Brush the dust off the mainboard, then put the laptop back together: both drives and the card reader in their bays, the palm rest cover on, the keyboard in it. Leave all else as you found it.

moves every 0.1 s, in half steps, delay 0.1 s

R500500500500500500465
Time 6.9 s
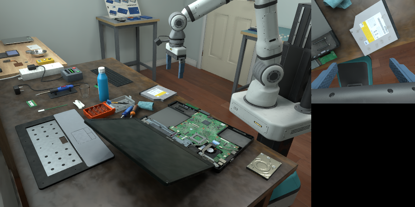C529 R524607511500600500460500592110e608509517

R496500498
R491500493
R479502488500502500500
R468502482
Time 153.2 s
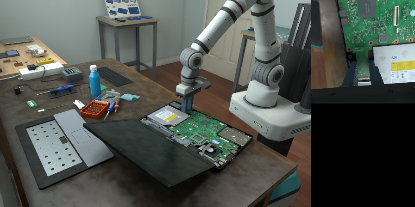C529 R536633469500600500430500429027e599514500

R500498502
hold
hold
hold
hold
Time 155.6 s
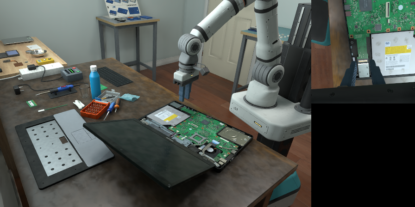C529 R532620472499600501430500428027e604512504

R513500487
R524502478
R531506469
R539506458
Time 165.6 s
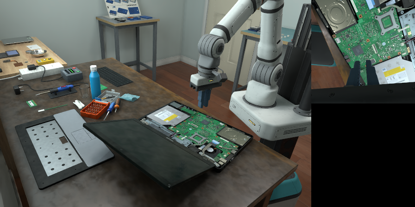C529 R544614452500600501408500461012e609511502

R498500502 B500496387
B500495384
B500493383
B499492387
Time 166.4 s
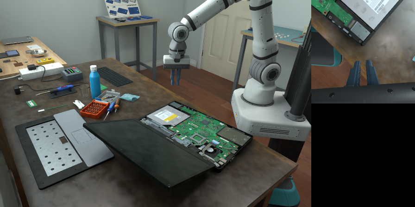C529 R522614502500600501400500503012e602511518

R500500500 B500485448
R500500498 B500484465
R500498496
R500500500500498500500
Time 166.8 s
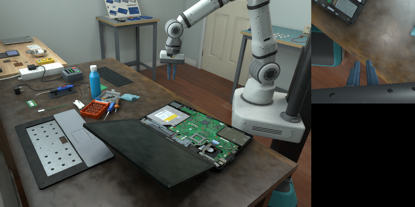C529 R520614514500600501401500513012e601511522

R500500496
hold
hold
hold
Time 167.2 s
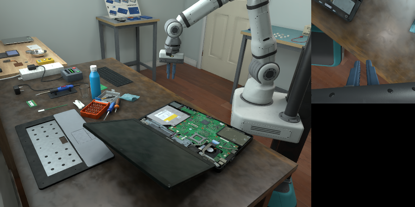C529 R520614515500600501401500513012e601511522

R494500495500500500538 B500500500
R485498488
R472498481
R463496472500498500500
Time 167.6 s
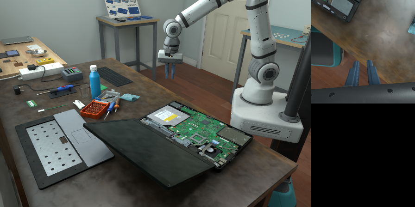C529 R517614513501600501401500513024e598512521

R451498465
R446498460500498500500
R442496458
R442494458498498502500
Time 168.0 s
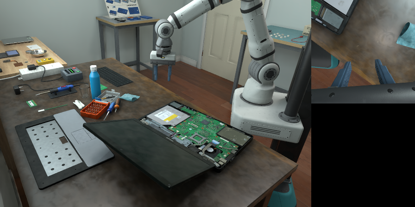C529 R507614505501600501401501512050e589517518

R440494457498498502500
R442494456
R442496456500498500500
R442496458
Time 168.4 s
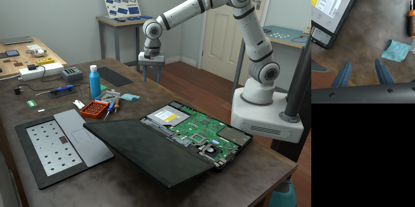C529 R494612496500600500401500511050e578523513

R440498457500498502500
R442498458500498502500
R444498458
R446496458498498500500
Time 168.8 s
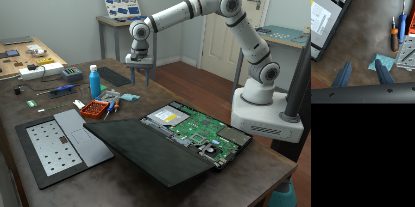C529 R482612486500600501400500509050e568533508

R452496463
R459498467500498502500
R470500477500498502500
R479500486
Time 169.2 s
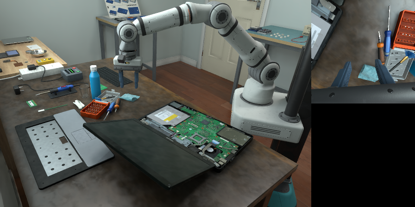C529 R472611478500600500400500508050e560542504

R489498493
hold
hold
hold
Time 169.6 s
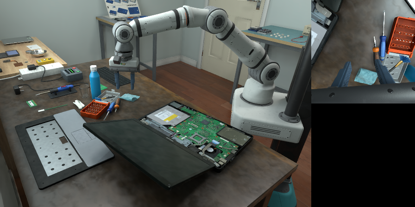C529 R470611477500600500400500508050e559544503

R502500500
R504500500 B502500500
R508498499 B504500500
R510500497 B505500500
R515500494 B507500500
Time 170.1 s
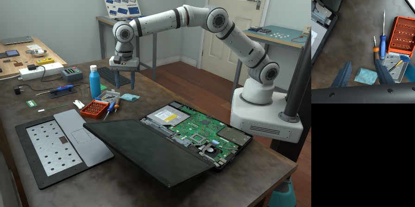C529 R470611477500600500400500508050e559542504

R517500494 B509500500
R519500494 B511500500
R525498493 B512500500
R527500491 B513500501
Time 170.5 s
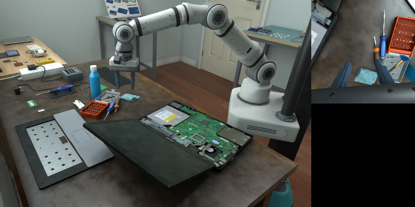C529 R470611477500600500400500508050e558539505

R529498491 B514500501
R529500489 B515500501
R531500489 B516500501
R531500489 B516500501
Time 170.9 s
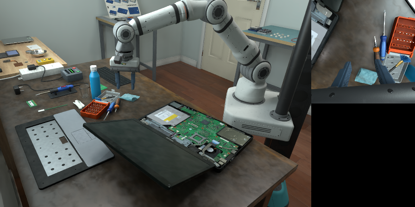C529 R470611477500600500400500508050e557534507

R531498489 B516500501
R531498489 B516500501
R529498489 B516500501
R529500489 B516500501
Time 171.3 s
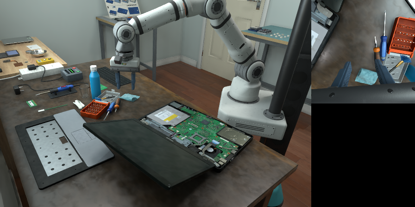C529 R470611477500600500400500508050e555530508

R529500491 B515500501
R527500493 B513500501
R525498493 B512500501
R521498492 B511500501
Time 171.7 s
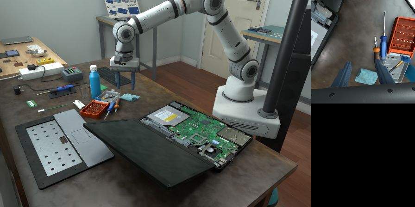C529 R470611477500600500400500508050e553526510

R517500494 B510500501
R515498494 B508500501
R513500495 B506500501
R508500497 B504500501
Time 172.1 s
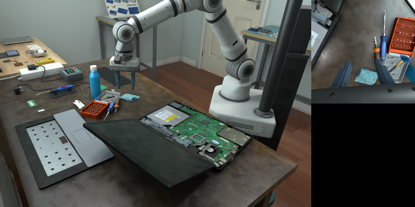C529 R470611477500600500400500508050e552525511

R504500498
R500498502
R498498504 B501500502
R497500506 B501500503
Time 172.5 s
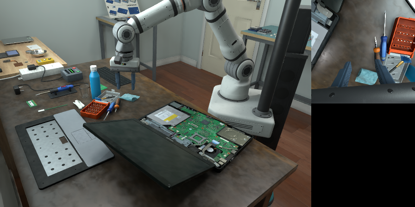C529 R470611477500600500400500508050e552525512

B501500505
B501500507
R502498502 B501500508
R502498504 B501500510
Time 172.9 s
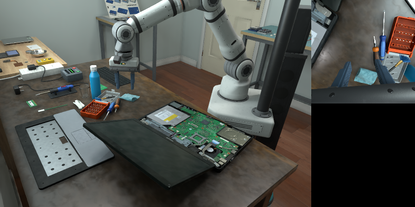C529 R470611477500600500400500507050e552525512

R501500506500502500500 B502501512
R501500506 B502501514
R499500508500502500500 B502501515
R501500512500502500500 B502501516
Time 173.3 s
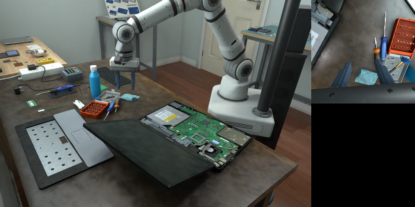C529 R470611476500600500400500506050e552524511

R499500514500504500500 B503502517
R498500516500504500500 B503502519
R498500518500504500500 B503502520
R498500520500504500500 B503502521
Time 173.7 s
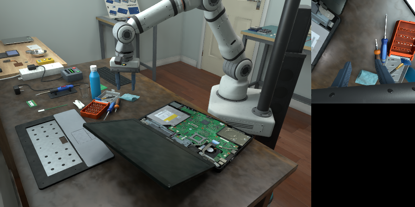C529 R471611475500600500400500506050e552524511

R496500522500504500500 B503503522
R495500524500506500500 B503503522
R497498526500506500500 B504503524
R495500526500506500500 B504504525
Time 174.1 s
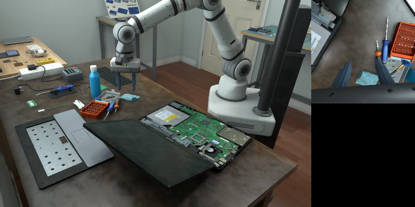C529 R471611474500600500400500505050e551523511

R495500528500506500500 B504504525
R495500532500506500500 B504505525
R492500535500506500500 B504505525
R492500537502508500500 B504505525
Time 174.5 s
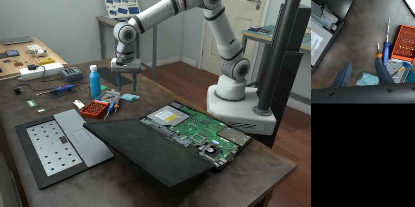C529 R472611472500600499400500504050e551522511

R494498536502508500500 B505506526
R494500536500508500500 B505506526
R492500537500508500500 B506507526
R492500541500508500500 B506507526
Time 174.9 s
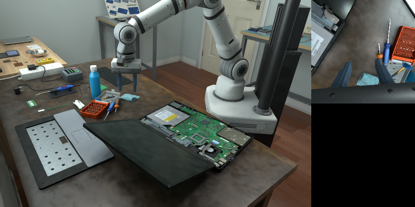C529 R472611472500600500400500503050e551521510

R492500541500510500500 B506508526
R491500543500510500500 B505508527
R492498541500508500500 B506509527
R492502541500508500500 B506509528
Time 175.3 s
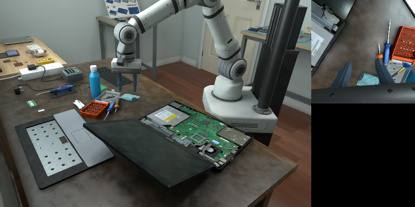C529 R473611471500600500400500503050e550520511

R491502543500510500500 B506510526
R491500547500510500500 B505510526
R491498547502510500500 B505511527
R493500544502510500500 B506512528
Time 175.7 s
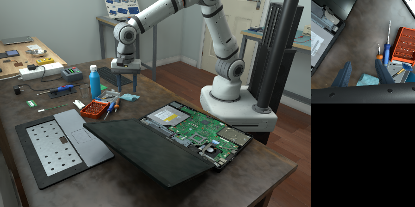C529 R472611471500600499400500503050e550519511

R492500541500510500500 B506512526
R489500547500510500500 B505513524
R488500551500510500500 B504513524
R489500549500510500500 B504514525
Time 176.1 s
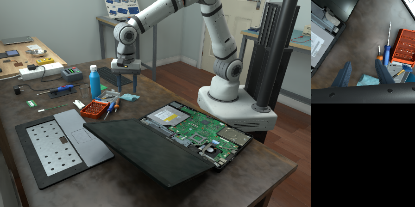C529 R472611471500600500400500502050e549518510

R491498545500510500500 B504514526
R493498544500510500500 B505515526
R491502543502510500500 B505516524
R491500547500510500500 B505516524
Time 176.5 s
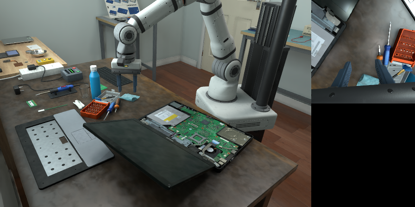C529 R473611470500600500400500502050e549516510

R489500547500510500500 B504517522
R488500551500510500500 B503517522
R491500547500510500500 B503518523
R492500539502510500500 B503519524
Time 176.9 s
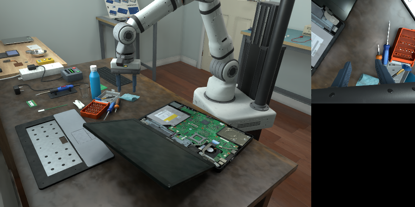C529 R472611471500600499400500503050e548515510

R494500538502508500500 B503519524
R492500541500508500500 B503520522
R491500543500510500500 B503520521
R491498543500510500500 B502521520
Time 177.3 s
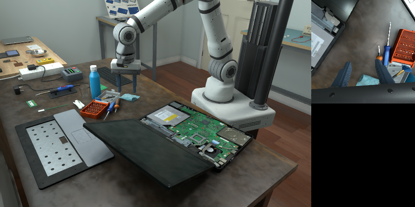C529 R472611470500600500400500502050e547514510

R491500543500508500500 B502522520
R492500541500508500500 B501522521
R492500535500508500500 B501523521
R494498536500508500500 B501523522
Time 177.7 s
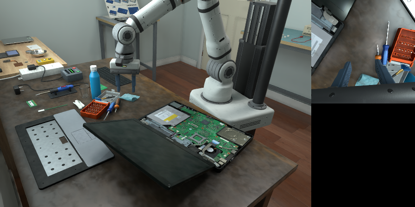C529 R471611471500600500400500503050e547513509

R494500534502508500500 B500524519
R494500538502508500500 B500524518
R494500536500508500500 B500524518
R491502531500508500500 B500525516
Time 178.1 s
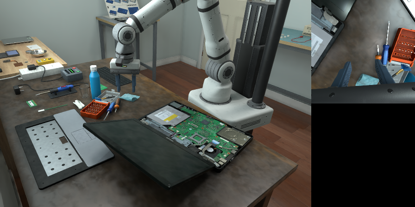C529 R471611471500600500400500503050e546513509

R492500533500506500500 B499525516
R495498532500506500500 B499526515
R495498528500506500500 B499526517
R495500524500506500500 B499527515
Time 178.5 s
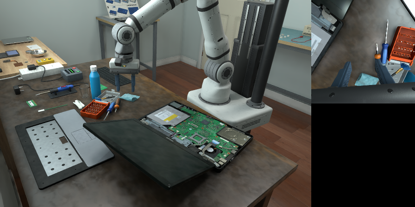C529 R471611472500600500400500503050e546512509

R495500524500506500500 B499527514
R495500524 B499527514
R496500520502504500500 B499528512
R496500520502506500500 B499528512
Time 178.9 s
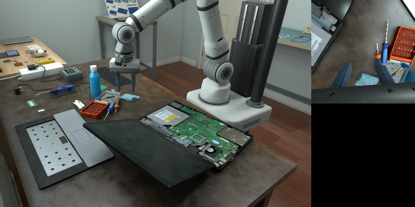C529 R471611472500600500400500503050e546512509

R496500520 B499528510
R496500520500504500500 B499529508
R498498518 B499529509
R499500512500504500500 B500529507
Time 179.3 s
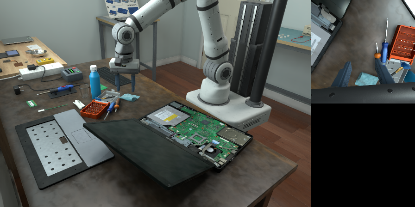C529 R471611473500600500400500504050e546511509

R497502512 B500529506
R495500512500502500500 B499530503
R497498512500502500500 B498530502
R499498508500502500500
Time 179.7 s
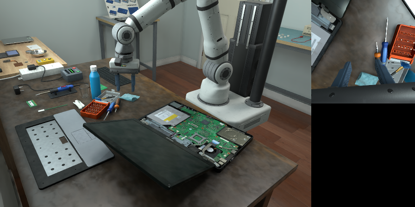C529 R470611473500600500400500505050e546511509

B499530503
hold
R500500500
R500500502
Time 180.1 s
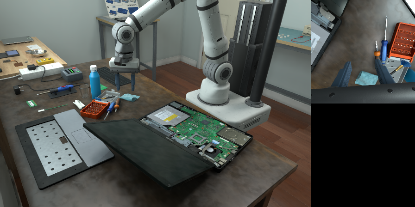C529 R470611474500600500400500505050e546511509

R498500502
hold
hold
R500500500500500500462 B500500500
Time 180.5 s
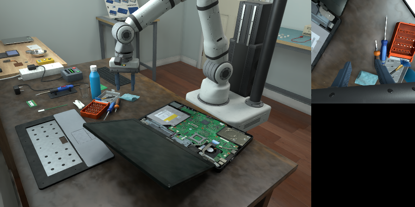C529 R470611474500600500400500505050e546511509

R498504498
R494510495500498500500
R488516497
R482524496500498500500
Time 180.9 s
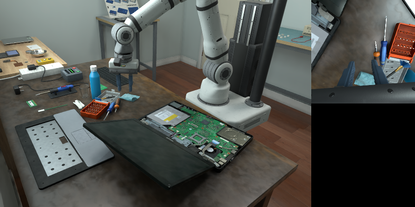C529 R469613474500600500400500504026e544512508

R479532494500496500500
R475536493500494500500
R473538493500494500500
R473538491500496500500
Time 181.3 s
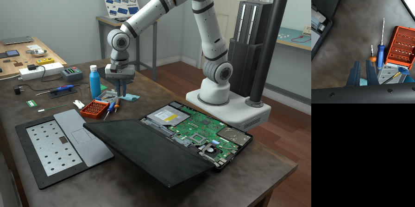C529 R464620472500600500400500501012e537516505

R477534491500496500500
R481530494
R488520497500498502500
R494514499
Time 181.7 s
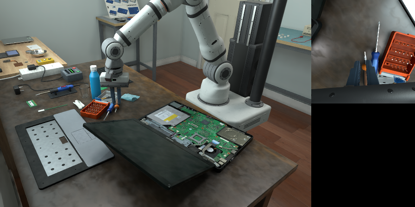C529 R460627471501600500400501499012e531519503

R498506500500498500500
hold
hold
hold
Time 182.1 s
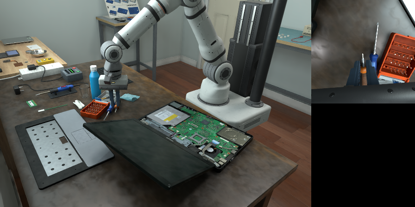C529 R459628471500600500400500497012e530520502

R500500500
R500504500
R500508500
R500510500
R500512502
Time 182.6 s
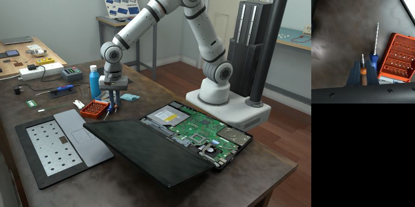C529 R459630470500600500400500497012e530520502

R500512502
R502510500
R502510500
R502510500
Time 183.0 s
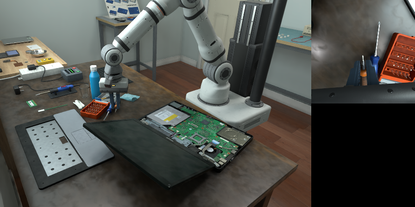C529 R459632471500600500400500497012e529521502

R500510500
R500510500
R500510500
R500510500
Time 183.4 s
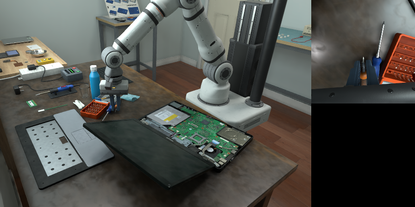C529 R459634471500600500400500497012e528521501

R500510500
R500508500
R500504500
hold
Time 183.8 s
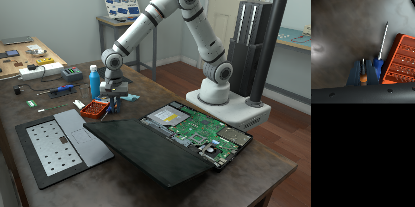C529 R459636471500600500400500497012e527522501

hold
R500500500500500500488
hold
hold
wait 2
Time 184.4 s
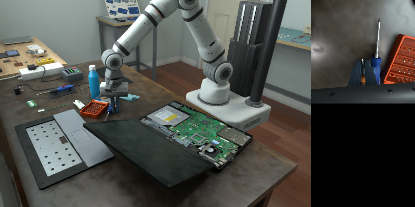C529 R459636471500600500400500497006e527522501

hold
hold
R502498500
R506496499
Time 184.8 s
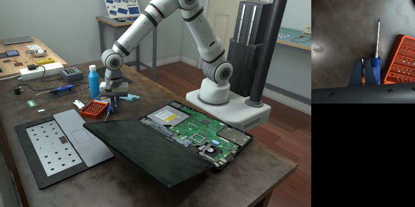C529 R459636471500600500400500497006e527522501

R513494495498502502500
R517494492498504502500
R522494486500506500500
R526496481502508498500
